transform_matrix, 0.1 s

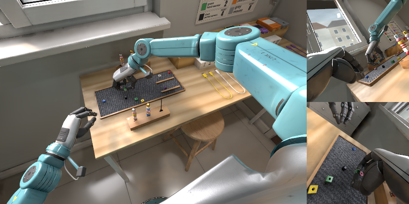R 613 -142 24, 0 0 -100, 42 91 0, 2, tips 18 34 106, 19 58 108, 7 44 65. L 519 21 55, 50 -64 -59, -54 30 -78, 2, tips 15 -38 124, 21 -55 125, 4 -56 125. Base. Camera 167 -36 522, 52 -29 -80, -49 -87 0
right matrix: -0.908 0.419 0.003 0.613 0.419 0.908 -0.002 -0.142 -0.004 0.000 -1.000 0.024; gripper: 0.002; thumb: 0.018 0.034 0.106; index: 0.019 0.058 0.108; middle: 0.007 0.044 0.065
left matrix: -0.680 -0.541 0.495 0.519 -0.707 0.302 -0.640 0.021 0.197 -0.785 -0.587 0.055; gripper: 0.002; thumb: 0.015 -0.038 0.124; index: 0.021 -0.055 0.125; middle: 0.004 -0.056 0.125
base: 0.000 0.000 0.000

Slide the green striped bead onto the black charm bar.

right matrix: -0.903 0.430 0.003 0.609 0.430 0.903 -0.002 -0.144 -0.004 0.000 -1.000 0.032; gripper: 0.000; thumb: 0.018 0.037 0.105; index: 0.019 0.055 0.106
left index: 0.021 -0.056 0.125
